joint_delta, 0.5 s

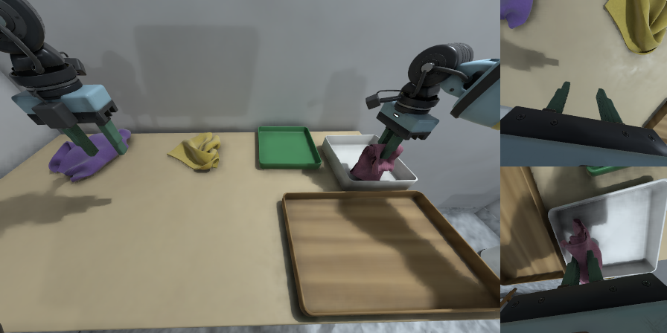R joints 136 47 -95 77 -82 98 -63, 594 -353 105, -7 -1 -100, 100 5 -7, 14. L joints 144 58 -90 104 -75 104 -126, 495 315 181, 0 0 -100, 10 -99 0, 50. Torso joints 285. Base. Head 2 46. Camera 231 2 407, 70 2 -72, 3 -100 0

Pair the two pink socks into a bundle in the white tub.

R458439496386481466447496 B500500500
